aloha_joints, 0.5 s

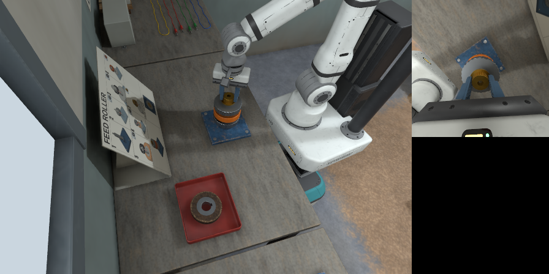R joints 12 -6 128 0 58 -66, 382 -68 164, 0 0 -100, 81 -59 0, 37. Torso joints 430. Base. Camera 709 458 806, -24 -52 -82, -91 40 1
[0.209, -0.103, 2.235, 0.002, 1.011, -1.146, 0.34, 0.430, 0.000, 0.000, 0.000]

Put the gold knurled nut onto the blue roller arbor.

[0.209, -0.101, 2.237, 0.002, 1.006, -0.021, 0.25, 0.430, 0.000, 0.000, 0.000]
